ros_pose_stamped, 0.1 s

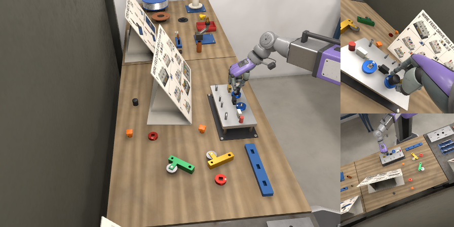R 402 -511 109, 0 0 -100, 99 -14 0, 0, tips 0 34 122, 30 57 122, 6 34 82, -8 30 76, -17 31 65. Base. Camera 843 373 834, -12 -74 -67, -98 21 -5
pose: {position: {x: 0.4023, y: -0.5106, z: 0.1093}, orientation: {x: -0.754, y: -0.657, z: -0.001, w: 0.000}}
gripper: {position: 0.0000}
thumb: {thumb_x: 0.0002, thumb_y: 0.0337, thumb_z: 0.1219}
index: {index_x: 0.0296, index_y: 0.0571, index_z: 0.1215}
middle: {middle_x: 0.0062, middle_y: 0.0344, middle_z: 0.0816}
ring: {ring_x: -0.0082, ring_y: 0.0301, ring_z: 0.0755}
little: {little_x: -0.0168, little_y: 0.0311, little_z: 0.0647}
base: {forward: 0.0000, left: 0.0000, turn_left: 0.000}

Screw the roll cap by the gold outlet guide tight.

pose: {position: {x: 0.4024, y: -0.5106, z: 0.1093}, orientation: {x: -0.754, y: -0.657, z: -0.001, w: 0.000}}
thumb: {thumb_x: 0.0102, thumb_y: 0.0417, thumb_z: 0.1209}
index: {index_x: 0.0246, index_y: 0.0491, index_z: 0.1195}
middle: {middle_x: 0.0062, middle_y: 0.0341, middle_z: 0.0816}
ring: {ring_x: -0.0082, ring_y: 0.0301, ring_z: 0.0756}
little: {little_x: -0.0168, little_y: 0.0312, little_z: 0.0648}
base: {forward: 0.0002, left: 0.0002, turn_left: 0.000}
